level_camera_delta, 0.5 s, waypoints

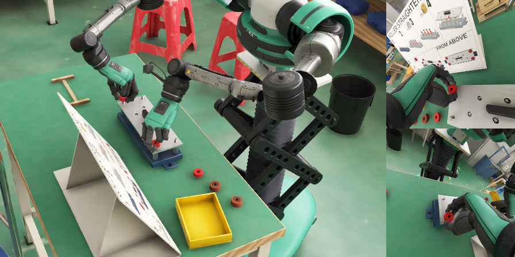R -173 966 1362, 0 100 0, 100 0 -8, 18, tips 15 30 124, 25 63 126, 6 63 125, -10 42 56, -22 41 51. L -61 971 1154, 0 100 0, 54 0 84, 17, tips 15 -29 124, 24 -60 125, 6 -62 126, -11 -43 56, -22 -42 51. Base. Camera 1053, 3 62 78, 100 -5 0

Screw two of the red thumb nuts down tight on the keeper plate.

R501506500500585500485t503520494i497488496m500491497r500500500l501499501 L504501502501616500486t502480493i498510496m500509496r501501501l500500500 B500500500
